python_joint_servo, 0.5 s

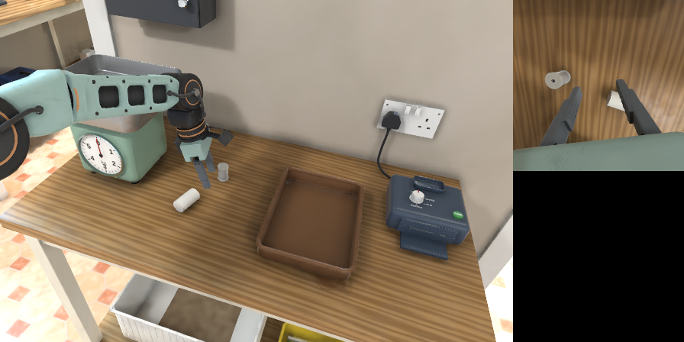R joints 0 67 -21 44 7 65 66, 788 -157 60, 5 -24 -97, -97 -22 0, 52. Torso joints 140. Camera 195 -433 612, 75 20 -63, 30 -95 5
arm.servo_j([0.004, 1.172, -0.371, 0.773, 0.123, 1.134, 1.159])
arm.gripper.move(0.052)
torso.move(0.140)

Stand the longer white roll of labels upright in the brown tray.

arm.servo_j([-0.025, 1.003, -0.307, 1.114, 0.054, 0.857, 0.841])
